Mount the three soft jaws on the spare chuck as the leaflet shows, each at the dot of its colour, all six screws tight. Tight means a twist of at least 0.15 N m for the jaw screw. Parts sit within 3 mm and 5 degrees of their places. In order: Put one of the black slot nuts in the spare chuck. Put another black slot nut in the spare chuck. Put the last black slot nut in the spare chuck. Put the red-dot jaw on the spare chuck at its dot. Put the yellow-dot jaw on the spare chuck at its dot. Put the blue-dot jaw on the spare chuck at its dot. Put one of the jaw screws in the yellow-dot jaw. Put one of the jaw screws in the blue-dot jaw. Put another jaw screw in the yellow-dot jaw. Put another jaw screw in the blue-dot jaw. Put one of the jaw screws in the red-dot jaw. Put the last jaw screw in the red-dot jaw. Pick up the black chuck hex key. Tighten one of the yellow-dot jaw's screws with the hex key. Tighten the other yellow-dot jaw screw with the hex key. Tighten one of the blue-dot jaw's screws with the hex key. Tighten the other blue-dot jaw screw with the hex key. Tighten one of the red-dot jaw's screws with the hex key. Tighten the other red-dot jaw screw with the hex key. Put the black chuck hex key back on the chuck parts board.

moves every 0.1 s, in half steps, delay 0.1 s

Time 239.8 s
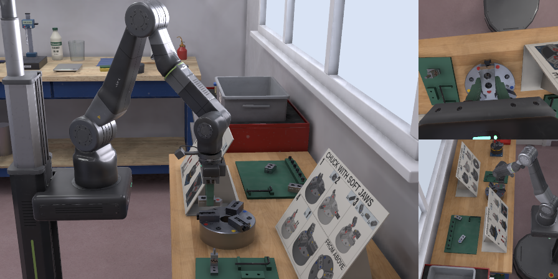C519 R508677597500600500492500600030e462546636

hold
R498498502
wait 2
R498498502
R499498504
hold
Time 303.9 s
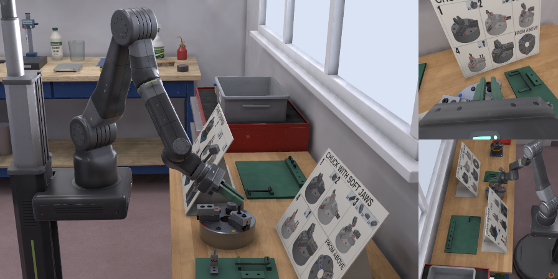C519 R532670588582555483479500402012e455550616

R498514502
R498512502
hold
R498500502
hold
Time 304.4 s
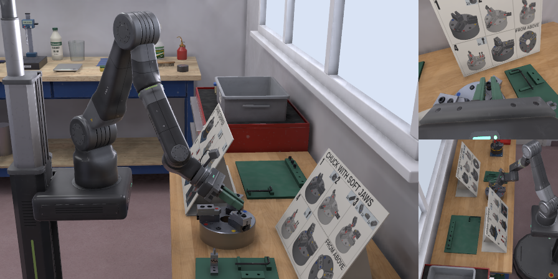C519 R532673588582555483479500402012e457551614

hold
R498506502
R498514502
R498514502
R498510502
R498504502
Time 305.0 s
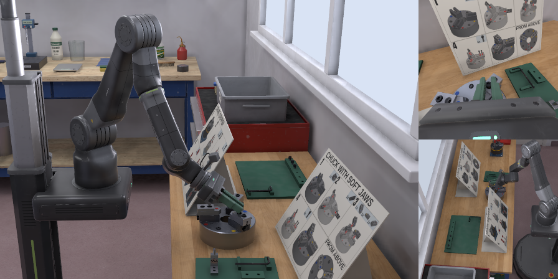C519 R532676588582555483479500402012e458553612

hold
hold
R498500502500500500511
hold
hold
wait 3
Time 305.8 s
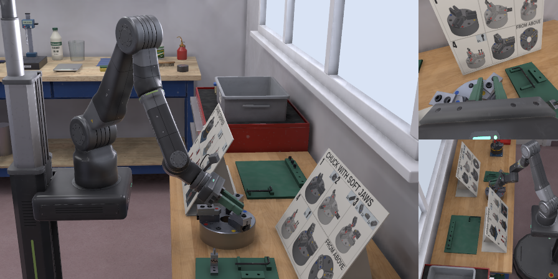C519 R532676588582555483479500402023e458554611

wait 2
R494484503
R495470509500498500500
R518470532499492504500
R544482557497484510500
R562494577496476515500
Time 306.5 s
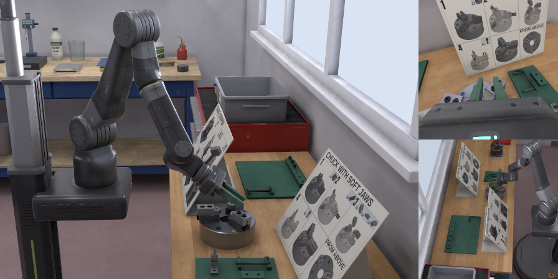C519 R534671592581557486483499401023e457550616

R565504584496468519500
R565508582496460519500
R563510583498456516500
R567512594500448516500
R570514608502438514500
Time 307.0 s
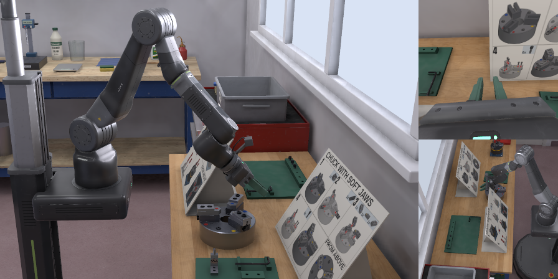C519 R552673614572569512519497402023e467551630

R570514616503432510500
R566514619506430503500
R558512622512432496500
R552510624517436490500
R547508627518442486500
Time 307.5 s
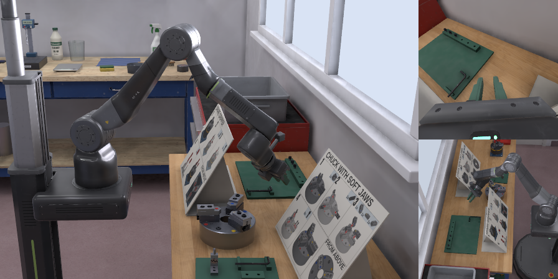C519 R573678649545568558577504436023e489566638

R541508630520450483500
R535506631516464484500
R533508629512476486500
R529510629
R527514628504496498500
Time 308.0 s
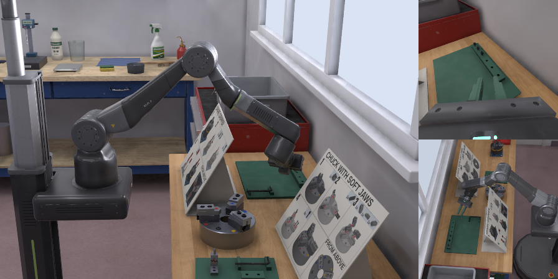C519 R583680680531556577593500463023e500577647

R526516626
R525520618
R518524592
R512522563
R506514531
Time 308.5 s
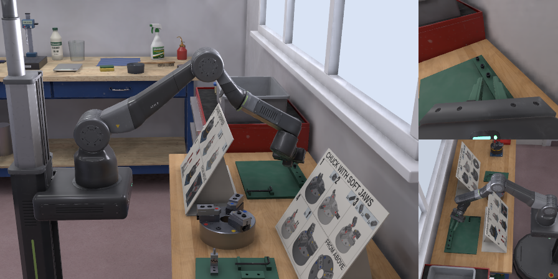C519 R590687711530555577593500463023e506586666

hold
hold
R500498498
hold
hold
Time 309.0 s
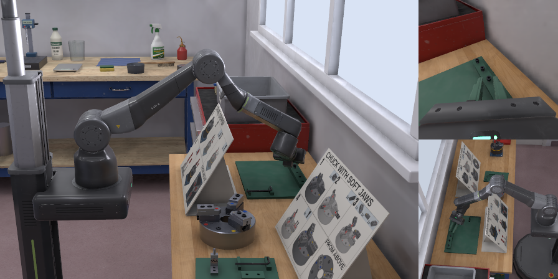C519 R590688712531555577593500463023e506587667

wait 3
R504506518
R513512535
R512518533
R507516519
R499512508
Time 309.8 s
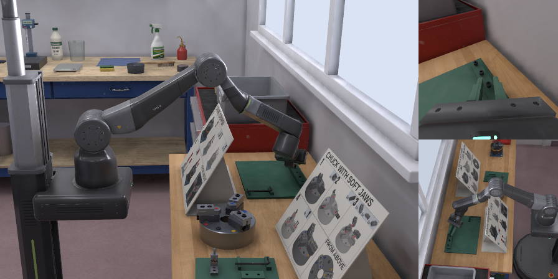C519 R593691718531555577593500463023e508590670

R498506502
hold
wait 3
R498498498
R498498496
hold
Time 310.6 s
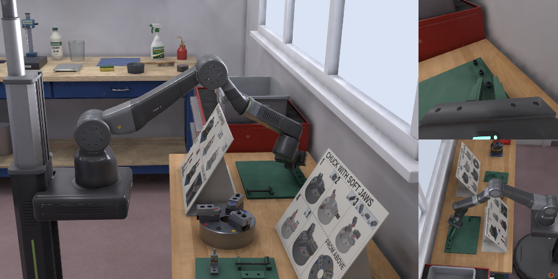C519 R593692718531555577593500463023e508592670

hold
hold
R498498500500502500478
hold
hold
hold
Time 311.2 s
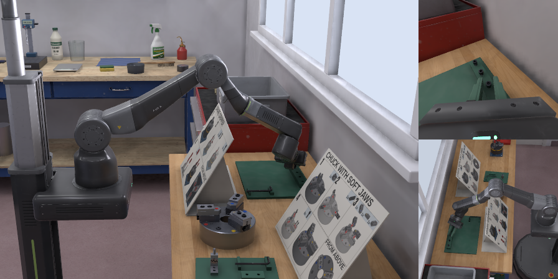C519 R593692718532555577593500462023e508591670

hold
hold
hold
hold
R498490500
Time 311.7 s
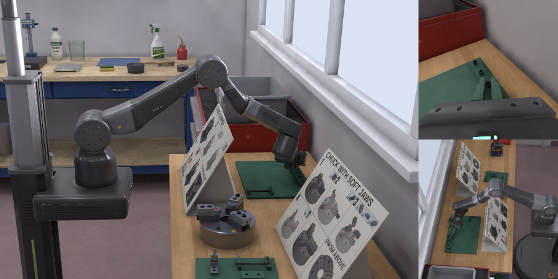C519 R593692718532555577593500462012e508591670

R498478500
R498466498
R497456494
R497444474500502500500
R495438446498504500500
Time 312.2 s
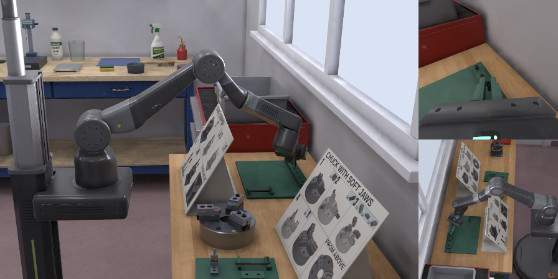C519 R593683716532555577592500462012e505585669

R492446410498508502500
R491460382498512502500
R491472366496516502500
R488480364496518502500
R486484365496520502500
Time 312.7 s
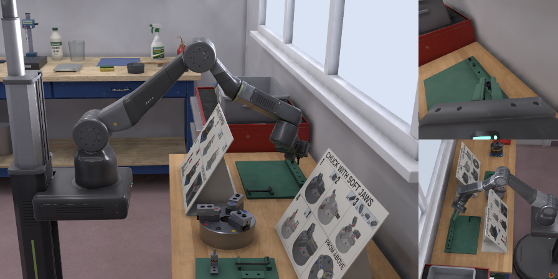C519 R591673689539558572588500452012e499576657

R482486363496522501500
R471488367496522501500
R459488370498522500500
R446488378498522500500
R432486384500524500500
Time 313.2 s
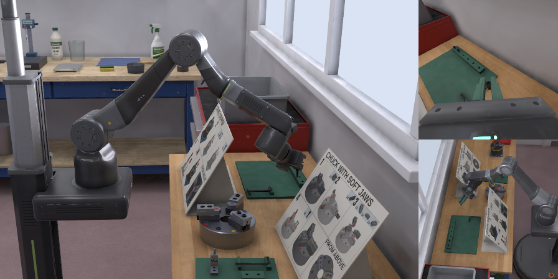C519 R581670649554559560575500434012e489566638

R418486396500524500500
R405486405500522498500
R394486417500520498500
R388488428502520498500
R383488437504518498500
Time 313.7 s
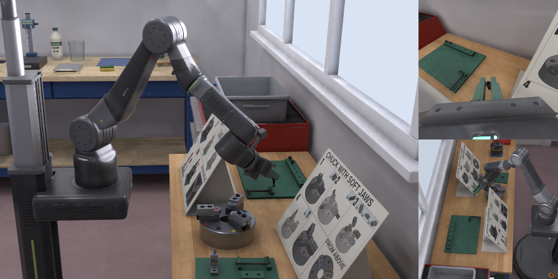C519 R555666624566558548559499419012e471554626

R381490439504518498500
R381492441502516498500
R386498444502512498500
R406506456502508498500
R433512468
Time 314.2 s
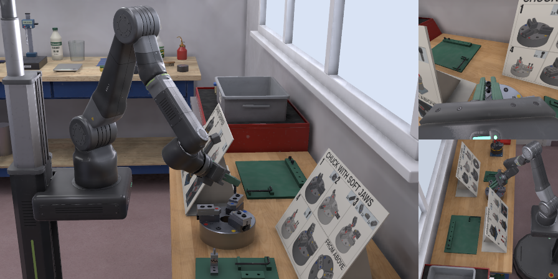C519 R524665609574555539547500412012e454548618

R466510486
hold
R498500502500500500500
hold
hold
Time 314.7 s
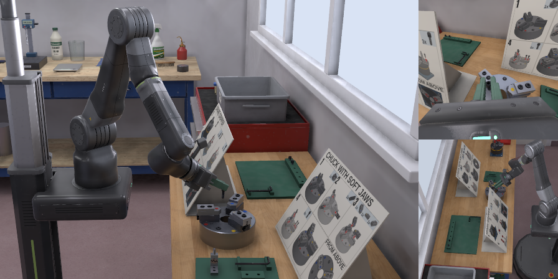C519 R520667607574555539547500412011e452549616

hold
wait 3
R516500512
R531502520
R538504525
R533506524
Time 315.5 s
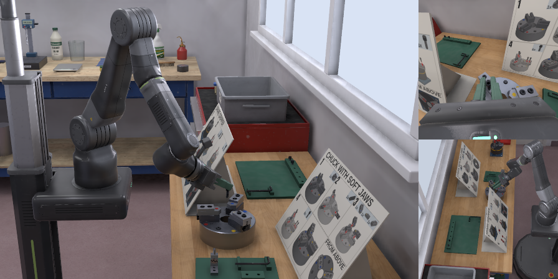C519 R525667610574555540547500412011e454549617

R522508517
R511510509
R504514503
R500516502
R498514502
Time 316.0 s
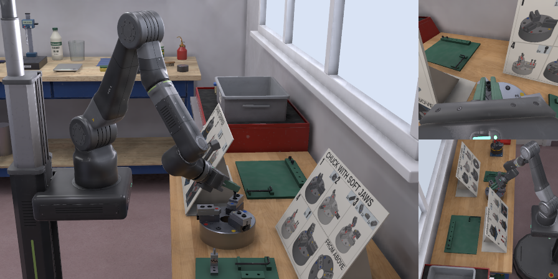C519 R529671612574555539547500412011e460552616

R496510502
R498506502
hold
R498498502
hold
hold
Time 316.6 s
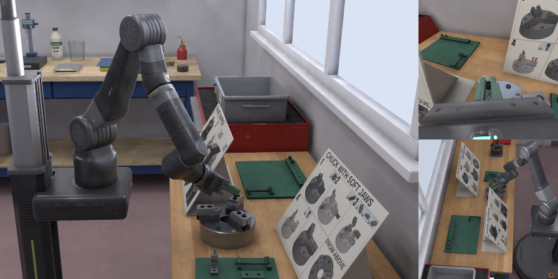C519 R529673612574555539547500412011e461553615

hold
hold
R499498504
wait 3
R498506502
R498514502
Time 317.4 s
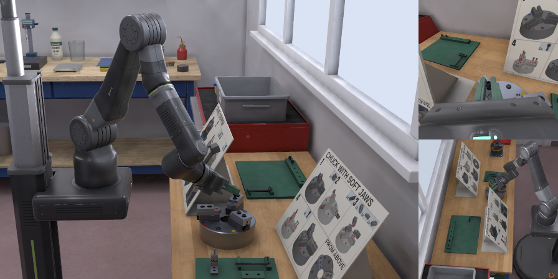C519 R529673613574555539547500412011e461553615

R498514502
R498512502
hold
hold
R498500502498500502511
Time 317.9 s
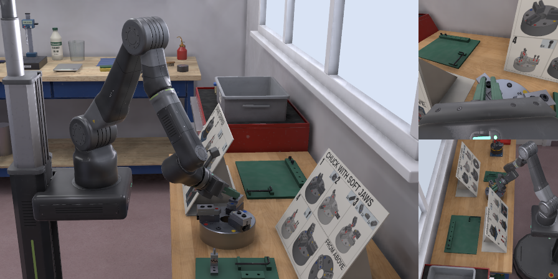C519 R529676613574554540547500412011e463555613

hold
hold
R498500502500500500500
hold
hold
hold
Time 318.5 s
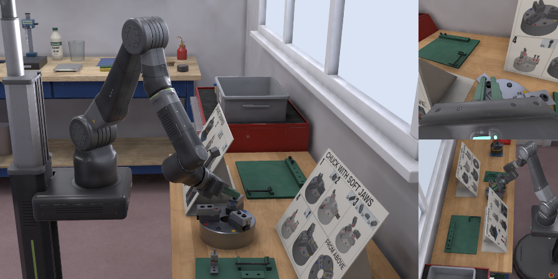C519 R529676613574555539547500412014e463555613

hold
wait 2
R496484501
R498472500
R522472517500498500500
R559480537498494502500
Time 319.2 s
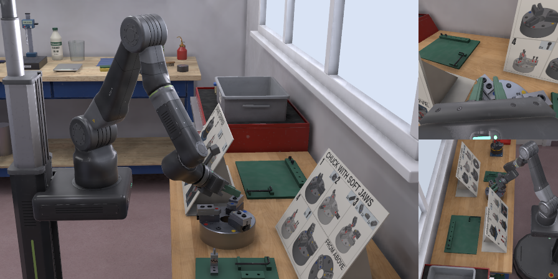C519 R530672613574555539547500412022e461552617

R588492553498490502500
R603502563496486502500
R607508565496484502500
R606510567498482502500
R602512571498480502500
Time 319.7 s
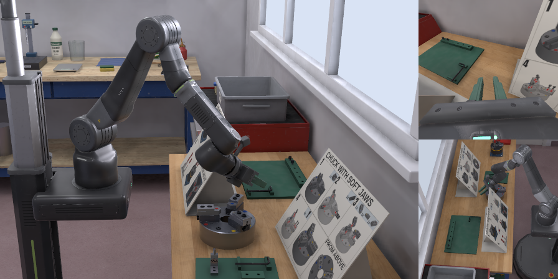C519 R555672627567558547558500418022e476558627

R599512578498480502500
R592512587498480500500
R581512594498478500500
R568512604500476500500
R557512614502478500500
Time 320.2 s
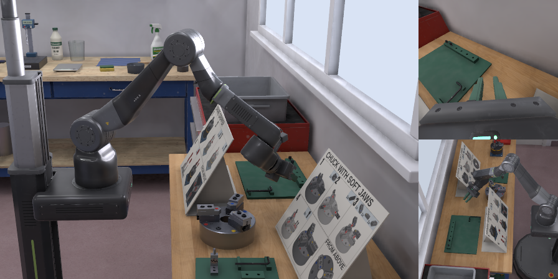C519 R581676650555560558573500432022e493570639

R542514620502478500500
R526512626502478498500
R513512627504478498500
R503512629504480498500
R497512630504482498500
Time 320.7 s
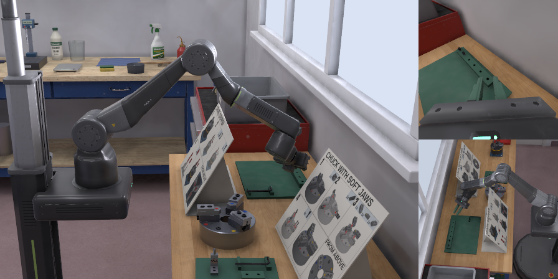C519 R590680683541558570586501449022e501578654

R495512630503482496500
R494516626503484496500
R493518618504486498500
R494522592504492499500
R496522563502496498500
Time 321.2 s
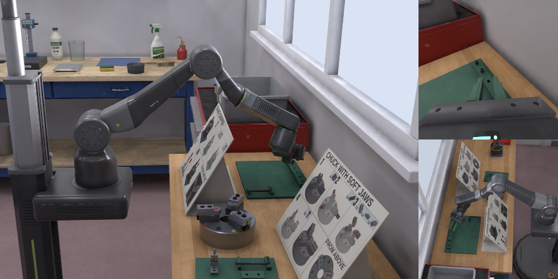C519 R590685717532555577592500462022e505585670

R496514531
hold
R498498498
hold
hold
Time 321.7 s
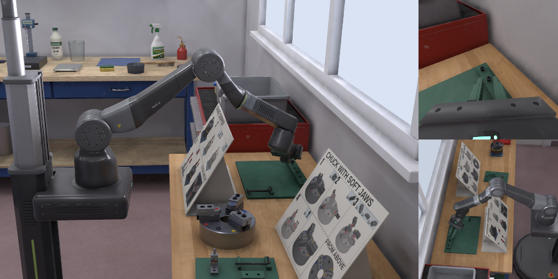C519 R590688723532555577593499463022e505587673

hold
R499498496
hold
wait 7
R504506518
R511514535
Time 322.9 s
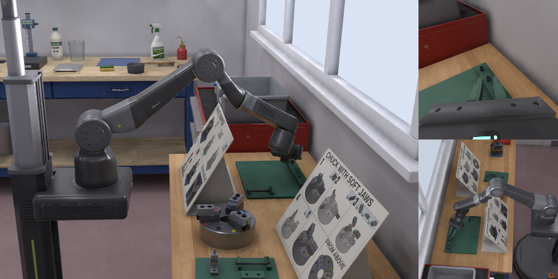C519 R590688723532555577593499463022e506588673

R511518535
R507514521
R501512508
R498508500
hold
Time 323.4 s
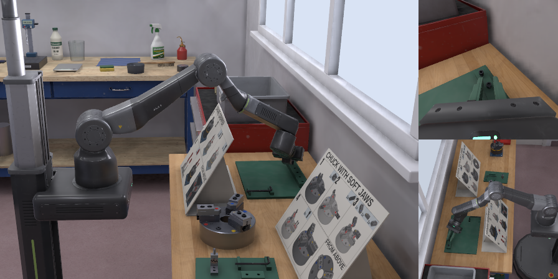C519 R592692729531555577593499463022e508592676

hold
hold
R500498500500500500478
hold
R498498498
hold
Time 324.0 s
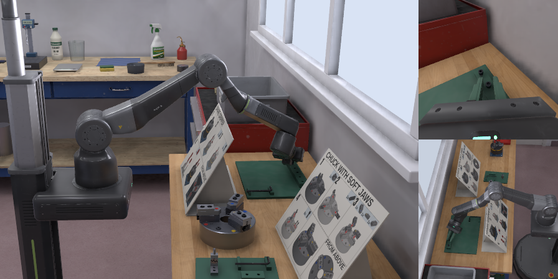C519 R592693729531555577593499463012e508592676

hold
R498498500
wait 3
R498488498
R498478498
R498466498
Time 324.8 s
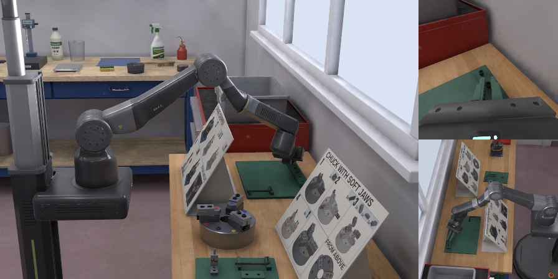C519 R592690729532555577593499463012e507591676

R497458494
R491456463500502502500
R486460425500506502500
R480466392498510502500
R478472376494514503500
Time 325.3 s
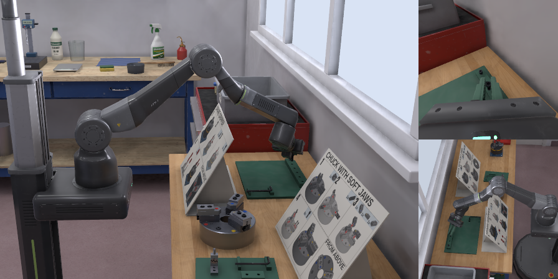C519 R590680715534556576591500458012e502580668

R477476368494516503500
R477480368495516505500
R477482368495518505500
R475480368496520502500
R469480369496522502500
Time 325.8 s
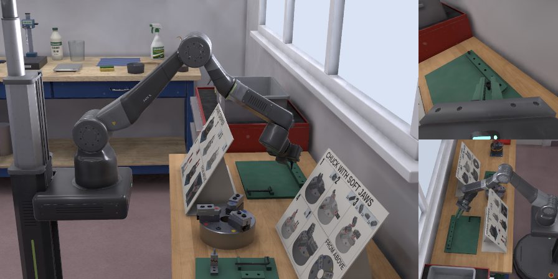C519 R583675679545560567583501444012e494569651

R461480372496522502500
R454480377496524501500
R444480380496524501500
R433480386498524500500
R425480391498524500500
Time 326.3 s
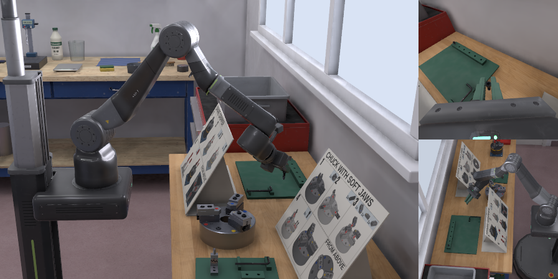C519 R569670646557562554568500427012e481559637

R416480398500524498500
R409478407500524498500
R400478416500522498500
R393480423502522498500
R390480428503522496500
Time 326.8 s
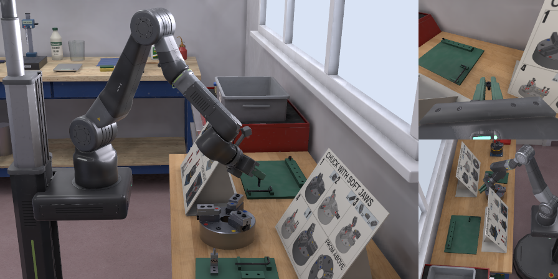C519 R544664621569560540550499414012e462549627

R388482432503520496500
R387484434501518496500
R385488434501516496500
R387498436503514496500
R395510439503512496500
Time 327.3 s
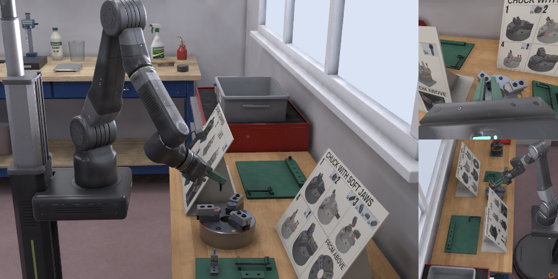C519 R513661602578556529535500406012e443543620

R419526454502508498500
R448536470500504500500
R476526489
R494510499
hold
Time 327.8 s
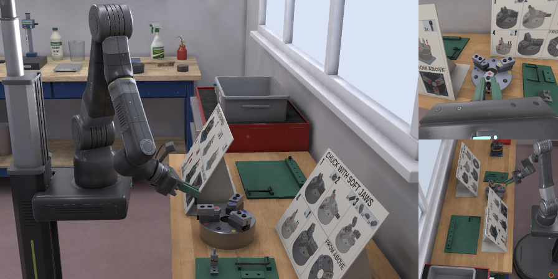C519 R500667595580555526531500405012e440546611

hold
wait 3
R501500504
hold
hold
hold
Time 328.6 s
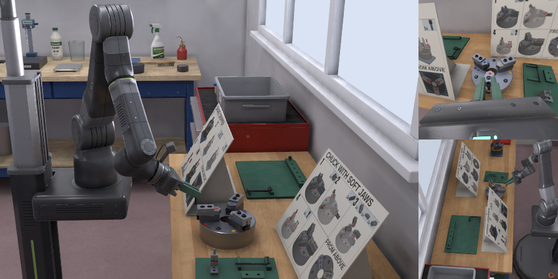C519 R500667595580555526531500405012e440546611

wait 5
R515500508
R534502516
R543504517
R538506515
R526508513
R513510506
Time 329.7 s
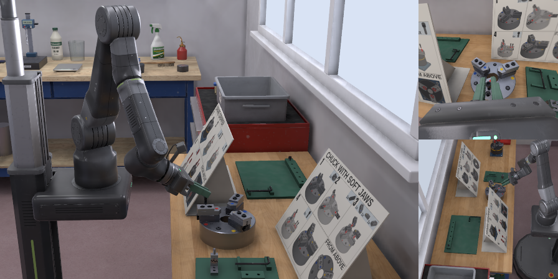C519 R509668598579555526531500405012e446548612

R504514503
R500516502
R500514502
R498510502
R498506502
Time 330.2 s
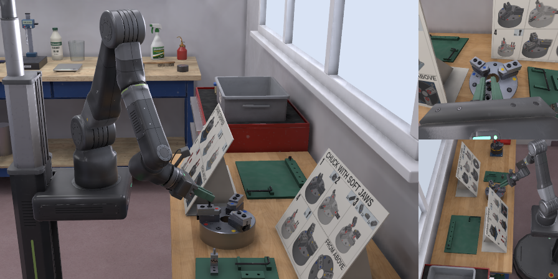C519 R510672599580555526531500405012e448550609

hold
hold
hold
R500506502
R500514502
R500514500
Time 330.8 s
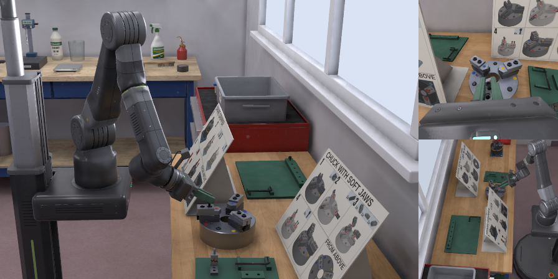C519 R510673599579555526531500405012e449551608

R498510500
R498506502
hold
hold
hold
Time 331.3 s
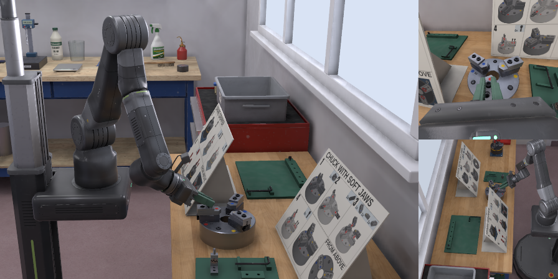C519 R510676599580555526531500405012e450553606

R498498502498500500510
hold
hold
hold
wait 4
R496486501
